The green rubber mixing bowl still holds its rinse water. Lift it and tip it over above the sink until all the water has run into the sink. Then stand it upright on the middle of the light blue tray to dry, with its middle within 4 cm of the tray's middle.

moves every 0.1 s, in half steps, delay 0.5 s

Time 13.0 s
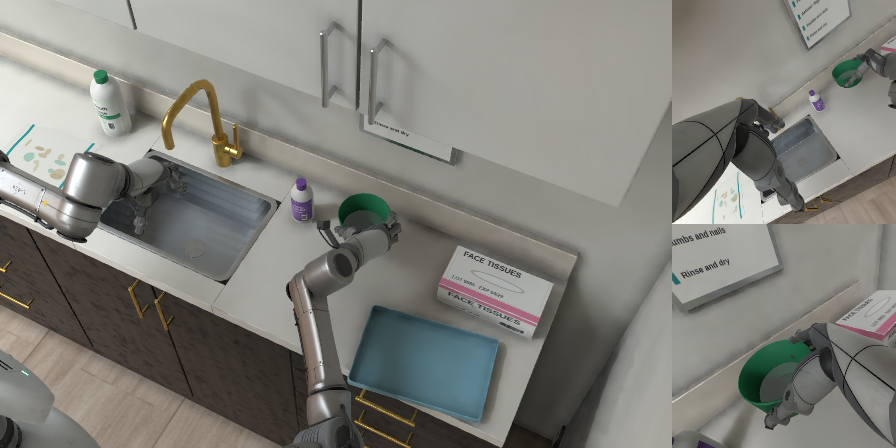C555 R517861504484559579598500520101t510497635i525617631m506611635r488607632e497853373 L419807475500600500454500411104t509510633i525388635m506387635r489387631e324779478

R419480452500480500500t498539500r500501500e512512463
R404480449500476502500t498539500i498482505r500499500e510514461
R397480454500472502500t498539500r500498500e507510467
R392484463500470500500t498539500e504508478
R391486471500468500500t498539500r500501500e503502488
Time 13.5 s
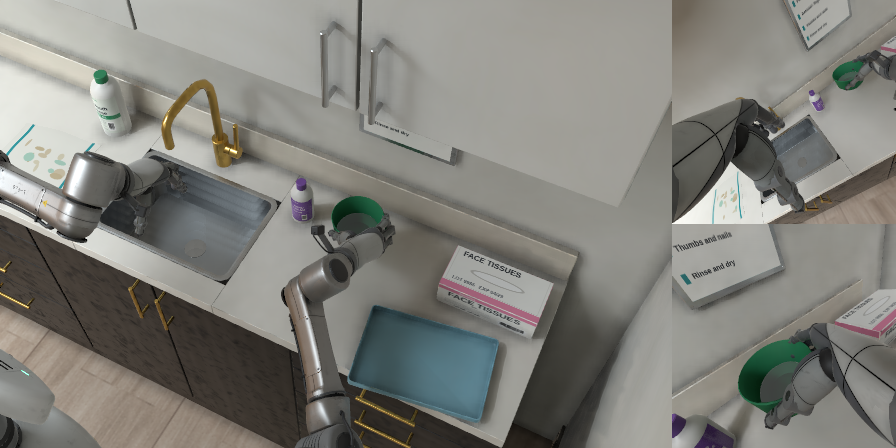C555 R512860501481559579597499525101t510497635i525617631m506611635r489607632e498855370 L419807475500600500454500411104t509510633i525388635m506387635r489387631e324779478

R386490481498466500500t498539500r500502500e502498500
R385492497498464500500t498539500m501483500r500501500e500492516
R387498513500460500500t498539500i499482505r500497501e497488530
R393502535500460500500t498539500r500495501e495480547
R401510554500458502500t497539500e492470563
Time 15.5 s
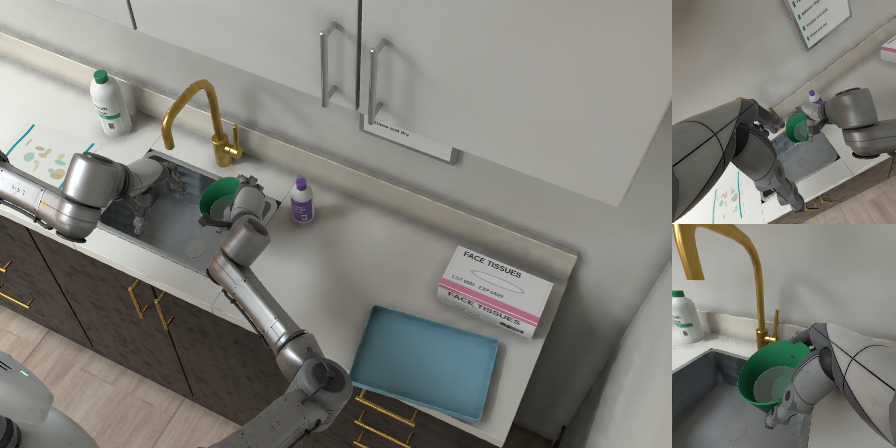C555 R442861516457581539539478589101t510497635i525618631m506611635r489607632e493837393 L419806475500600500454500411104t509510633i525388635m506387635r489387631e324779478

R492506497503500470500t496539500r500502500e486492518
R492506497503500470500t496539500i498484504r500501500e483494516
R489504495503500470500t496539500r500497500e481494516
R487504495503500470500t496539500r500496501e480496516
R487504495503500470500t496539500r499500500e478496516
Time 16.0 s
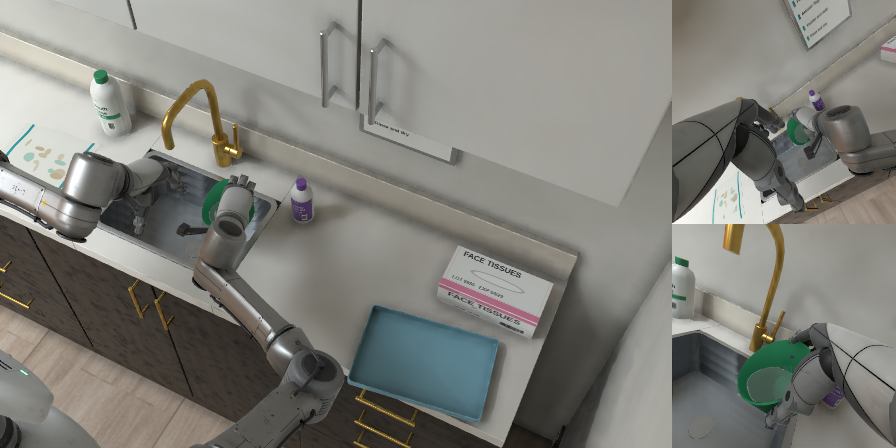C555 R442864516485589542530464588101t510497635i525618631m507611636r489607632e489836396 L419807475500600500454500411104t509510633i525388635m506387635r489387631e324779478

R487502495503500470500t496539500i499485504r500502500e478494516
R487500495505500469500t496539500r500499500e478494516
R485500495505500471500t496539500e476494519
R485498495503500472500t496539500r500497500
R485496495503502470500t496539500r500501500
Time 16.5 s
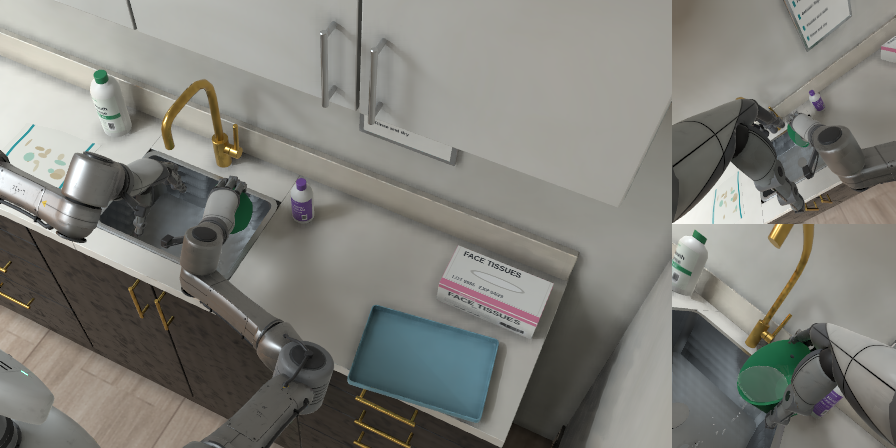C555 R440866516510589545519454587100t510497635i525617631m507611636r489607632e486835400 L419807475500600500454500411104t509510633i525388635m506387635r489387631e324779478

R483492494503502470500t496539500r500502500
R483492494503500468500t496539500
R483492496503500468500t496538500r500497500
R481492496503500468500t496538500r500495501
R481492496503500466500t496538500r500498500e468488521
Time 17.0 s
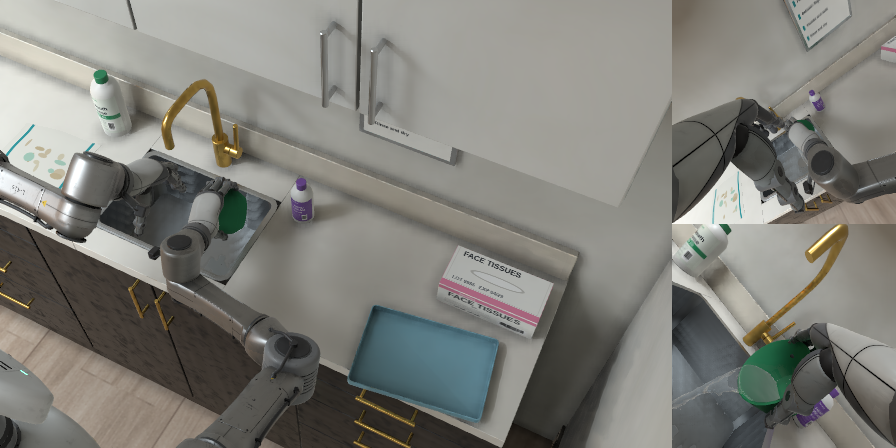C555 R438866516533581548506448585100t510497635i526617631m507611636r489607632e480833404 L419807475500600500454500411104t509510633i525388635m506387635r489387631e324779478

R479492494504500461500t496539500r500502500e466488521
R479494494504500461500t496539500m500482500r500501500e464492518
R479496494503500468500t496538500e465496514
R485498495502500476500t496538500r500496500e471496511
R494498497501502486500t496538500
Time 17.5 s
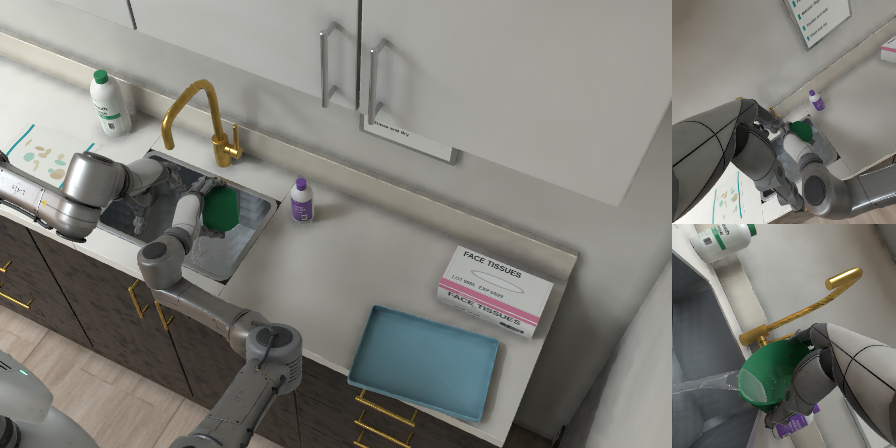C555 R434864515555567550491446584100t510497635i526617631m507611636r489607632e473832408 L419807475500600500454500411104t509510633i525388635m506387635r489387631e324779478

R498496496501500494500t496538500r500501500
Rt496539500i498486504r500504500
Rt496538500r500502500
Rt496538500r500495501
Rt496538500r500495501
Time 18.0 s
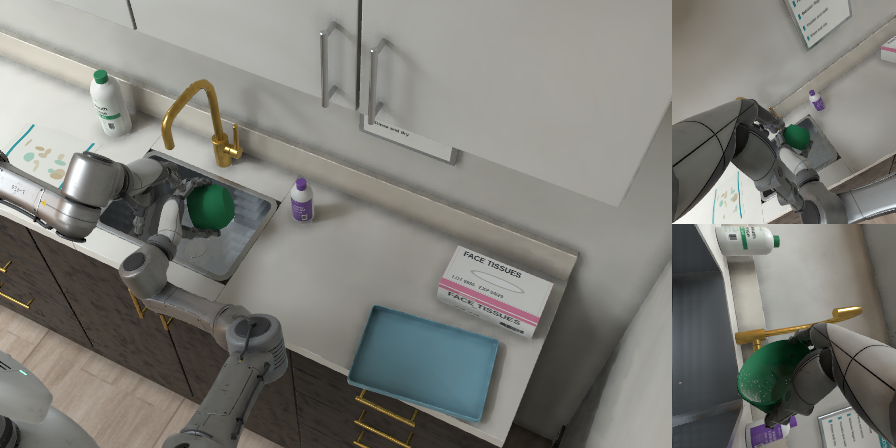C555 R430863515572547551475449582100t510497635i526617631m507611636r489607632e466830412 L419807475500600500454500411104t509510633i525388635m506387635r489387631e324779478

Rt496538500m500482501
Rt496538500
Rt496538500
Rt496538500
Rt496538500
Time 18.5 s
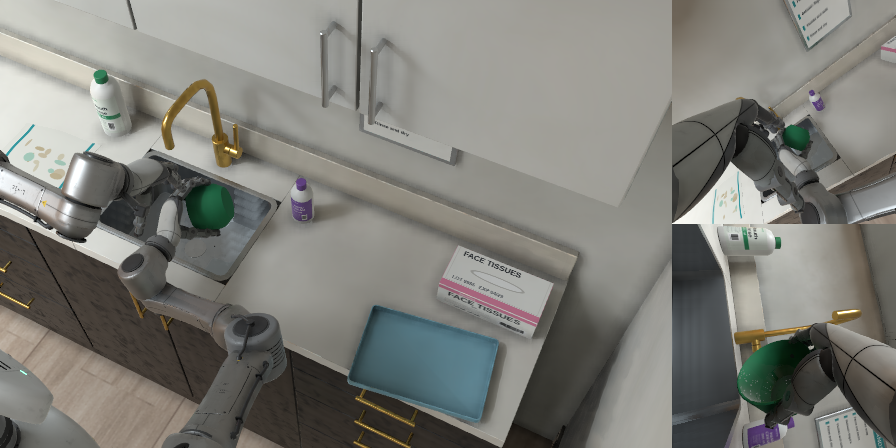C555 R430863515572546551475449582100t510497635i526617631m507611636r489607632e465830412 L419807475500600500454500411104t509510633i525388635m506387635r489387631e324779478

R504498496t496538500
Rt496538500
Rt496538500
Rt496538500i498486504
Rt496538500
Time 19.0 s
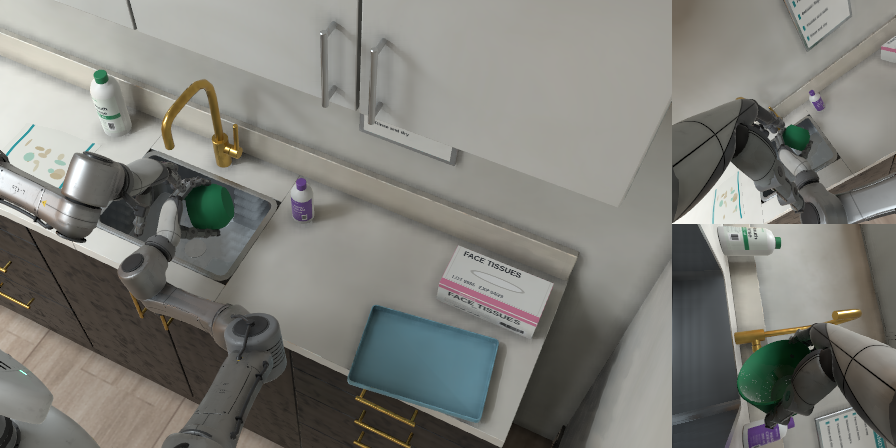C555 R430863515572546551475449582100t510497635i525617631m507611636r489607632e465830412 L419807475500600500454500411104t509510633i525388635m506387635r489387631e324779478

Rt496538500r501497500
R504498498499500506500t496538500
R508498497499500514500t496538500r501499500
R516496498498500524500t496538500r500501500
R520498498497500532500t496538500i498487504
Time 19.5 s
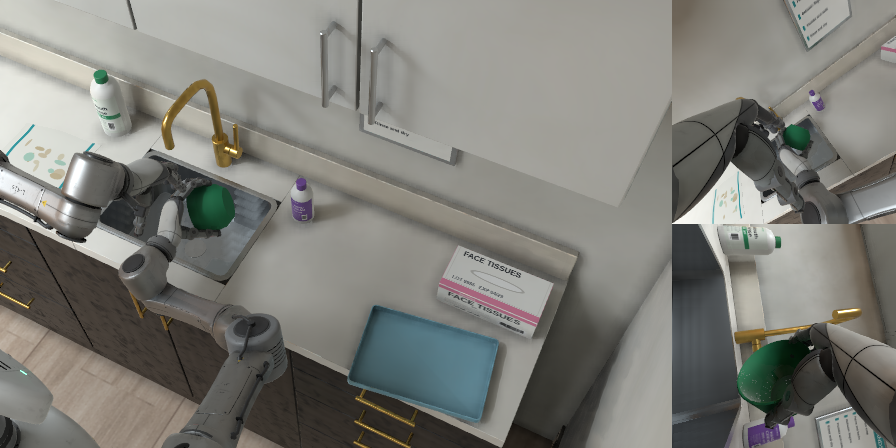C555 R430863515572546551475449582100t510497635i525617631m507611636r489607632e465830412 L419807475500600500454500411104t509510633i525388635m506387635r489387631e324779478

R526500499496500539500t496538500r500498500
R524502498498500540500t496538500r500496501
R524502500498500540500t496538500r500498500e535504484
R522504500496500541500t496538500i499486504r500499500
R522502500496498541500t496538500r500498500
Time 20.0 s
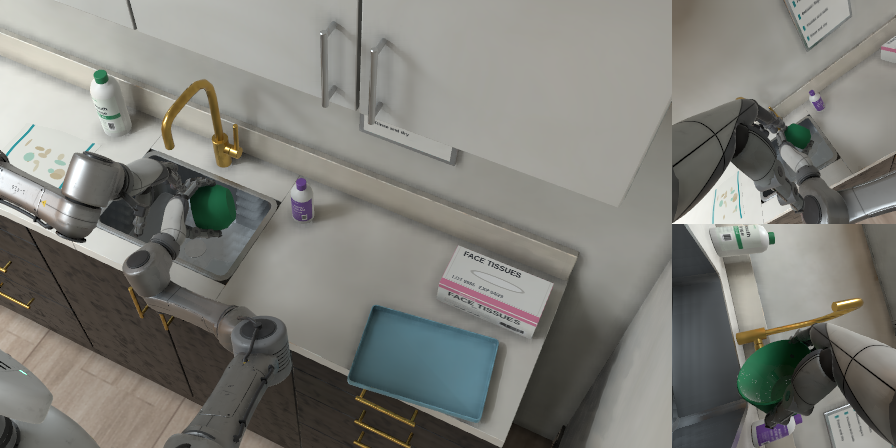C555 R432863515566556551481447583100t510498635i525617631m507611636r489607632e468830411 L419807475500600500454500411104t509510633i525388635m506387635r489387631e324779478

R522502498498498538500t496538500r501500500
R522498498498500538500t496538500
R518496498496502541500t496538500m499482501
R520492498496504541500t496538500i498487504r500498500
R520490496498504540500t496538500e522504484
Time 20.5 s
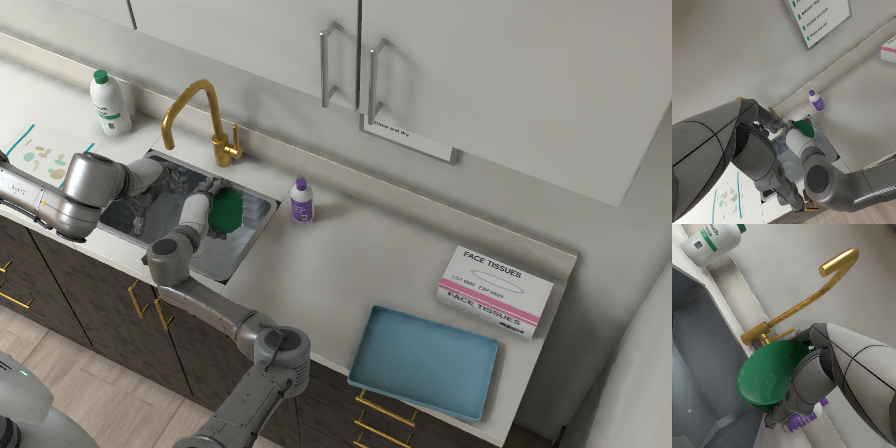C555 R437866515541577548501447585100t510498635i525617631m507611636r489607632e477832407 L419807475500600500454500411104t509510633i525388635m506387635r489387631e324779478

R523486490500506538500t496538500r500499500
R528484483498510538500t495538500r500501500
R534482475498512538500t495538500
R539480468500514538500t495538500r500499500
R544482459502516536500t496538500m501482501r500498500
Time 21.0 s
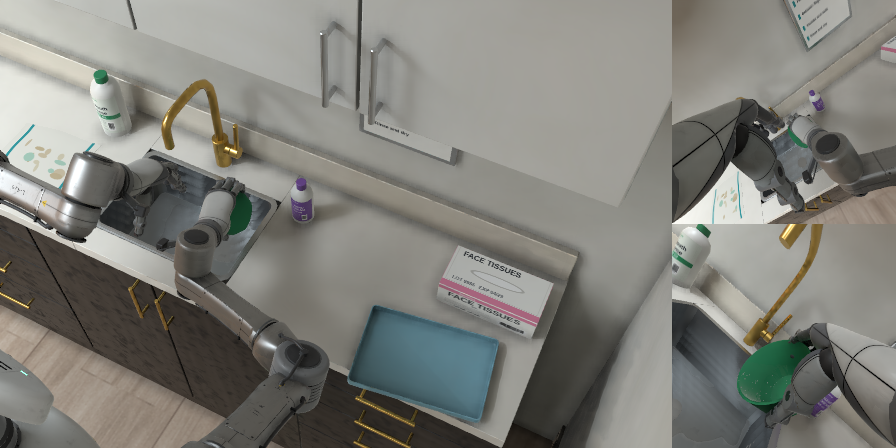C555 R440866515511589545520454586100t510498635i525617631m506611636r489607632e484835401 L419807475500600500454500411104t509510633i525388635m506387635r489387631e324779478

R548482453502518536500t496538500r500499500e537520452
R553482446503518534500t495538500r500501500
R559482442503518534500t495538500m500482500
R566484435505520534500t495538500i499487504
R571488431505520534500t495538500r500498500e536528420
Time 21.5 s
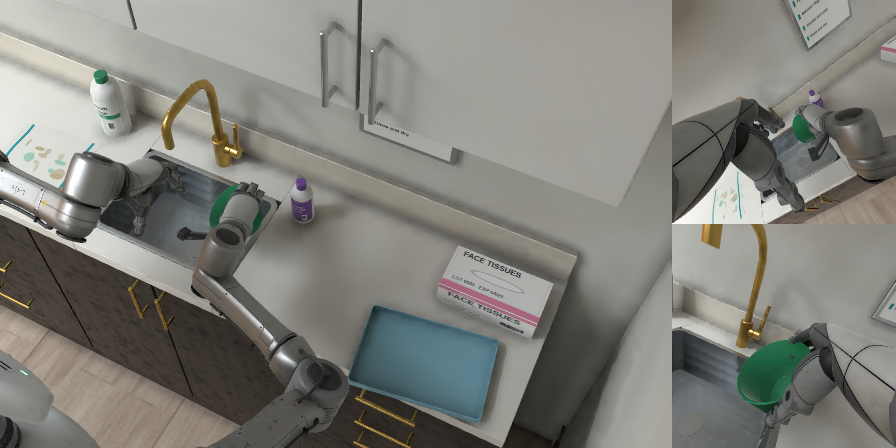C555 R448862510485588544543466584100t510498635i525618631m506611636r489607632e491838393 L419807475500600500454500411104t509510633i525388635m506387635r489387631e324779478

R579490424507520531500t495538500e539524410
R584490419507520529500t495538500r500499500
R586494419507518525500t495538500r500502500
R588496419506518521500t494538500e528514401
R589498421506518518500t495538500r499500500e526506403
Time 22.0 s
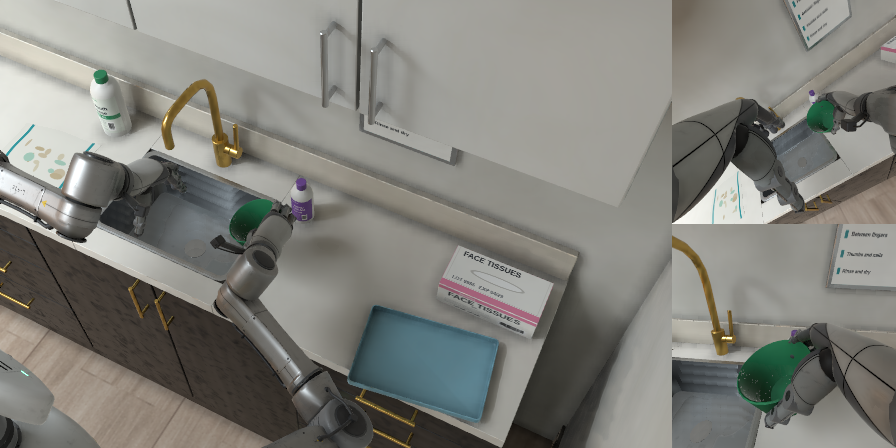C555 R462858496466579551565480573100t510498635i525618631m506611636r489608632e501846377 L419807475500600500454500411104t509510633i525388635m506387635r489387631e324779478

R589498421508518515500t495538500r500496501e523502405
R589500423505518512500t495538500e519500408
R589502423505518510500t494538500r501499500e515496412
R589500425505520508500t494538500r500499500e510492417
R589502427503520506500t494538500r500498500
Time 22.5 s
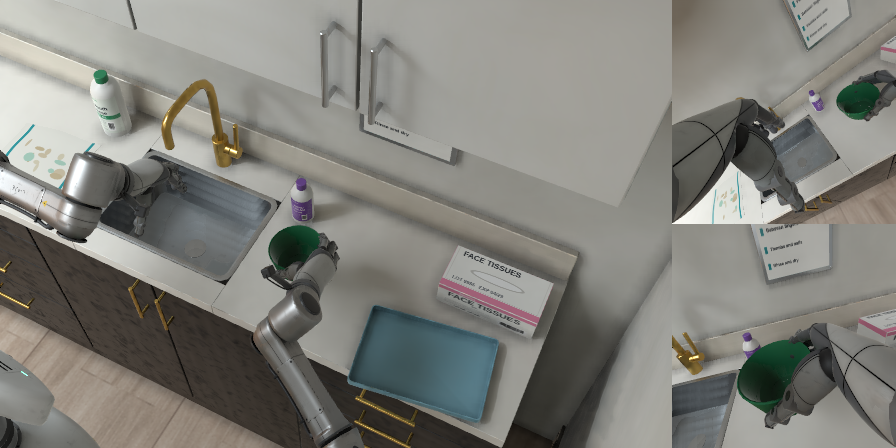C555 R484855476458566562580493560100t510498635i525618631m506611636r489609632e510852352 L419806475500600500454500411104t509510633i525388635m506387635r489387631e324779478

R589500429502522502500t494538500r500499500
R589504429500524500500t494538500
R588506431500524500500t494538500r500501500e500488440
R590508433500522498500t494538500
R590516433500522498500t493538500r500499500
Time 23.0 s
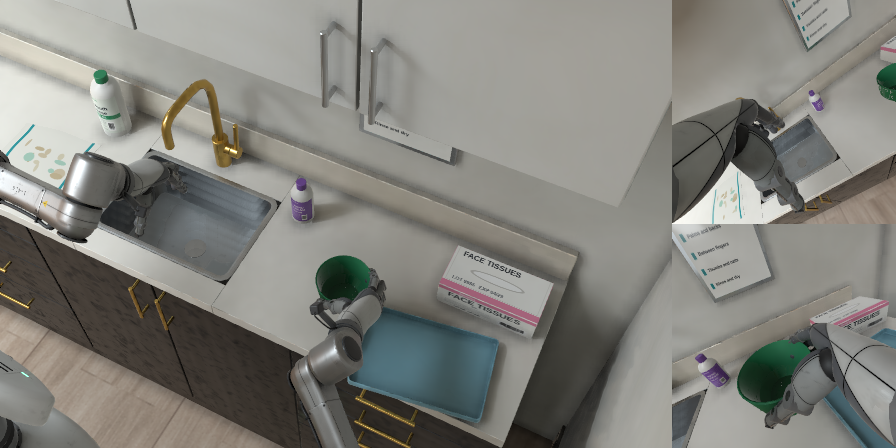C555 R508855457464559572589499546100t510498635i525618631m506611636r489607632e515851326 L419806475500600500454500411104t509510633i525388635m506387635r489387631e324779478

R584524437500520500500t494538500r500497500
R567534449500514500500t494538500i500487504m501482501r500498500e488502465
R551542463500508500500t493538500r500501500e487506475
R530544477t493538500i499487504r500503500e485514489
R515542488500502498500t493537500r500501500e484520500
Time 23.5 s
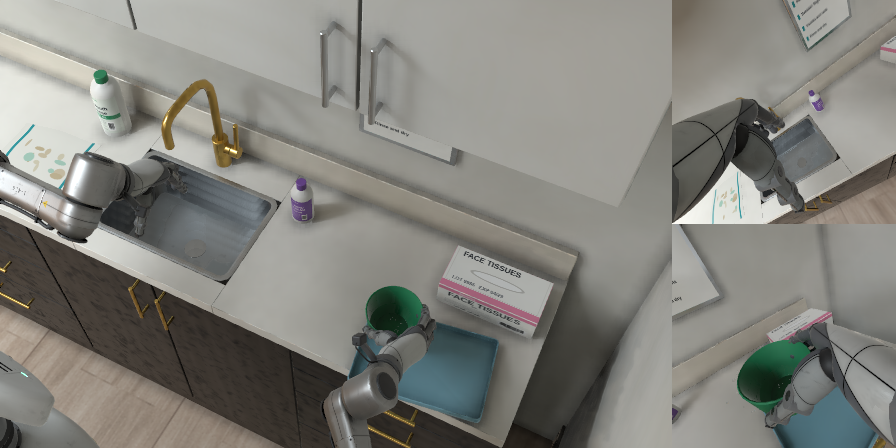C555 R533857439478559578596500527100t510498635i525618631m506611636r489608632e515848308 L419807475500600500454500411104t509510633i525388635m506387635r489387631e324779478

R504536496500502498500t494538500r500496501
R498528498t494538500
R498518498t493537499m500481500
R498512498t493537499
Rt493537500
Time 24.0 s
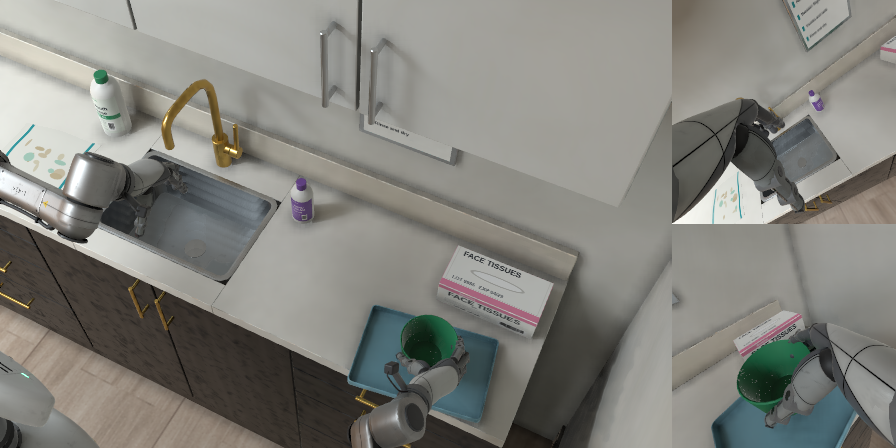C555 R547868429484559579598500519100t510498635i526618631m507611636r489609632e512849298 L419806475500600500454500411104t509510633i525388635m506387635r489387631e324779478

Rt493537500r501498500
Rt493537500
Rt493537500
Rt494528501i499490503m500486501r500499500
Rt498509501i499497501m500495500
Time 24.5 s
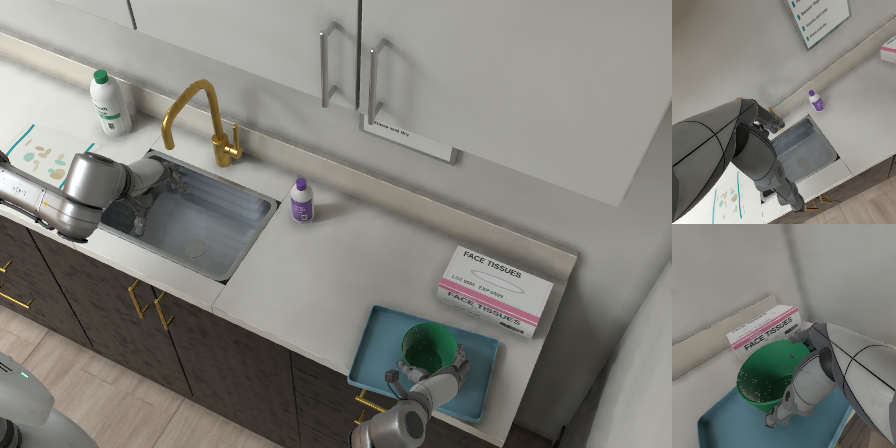C555 R548874429485559580598500519100t510498635i526618631m507611636r489607632e509853298 L419806475500600500454500411104t509510633i525388635m506387635r489387631e324779478

Rt500499500i500501500m500501500r500501500
hold
Ri500500499m500501499r500501500
Rt500501500i499500499m500501499r500502500
Rt500499500i499502498m500503498r500503500
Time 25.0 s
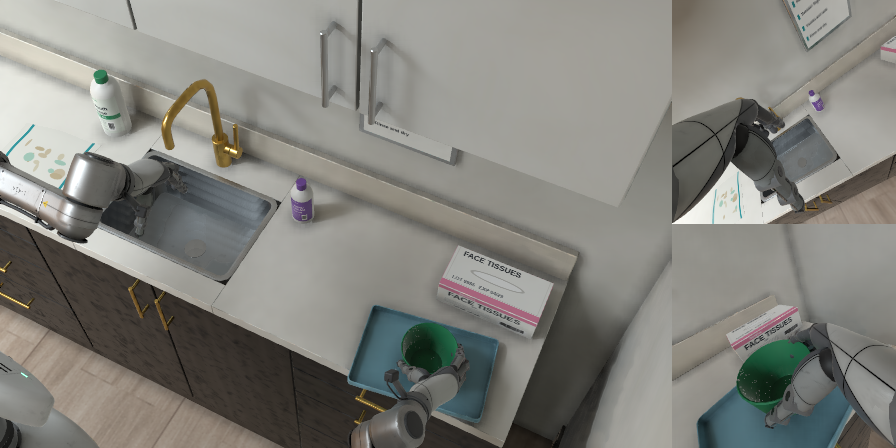C555 R548874429485559579598499519100t510498635i526617631m507611636r489607632e509853299 L419807475500600500454500411104t509510633i525388635m506387635r489387631e324779478

Rt499489495i499508494m500508495r500509497
Rt498480491i499512492m499511494r500510495
Rt497477488i499514490m499512492r500512493
R498498498t498480489i500511492m499510493r500513492
R499494492t499490494i500510491m500509492r500513491
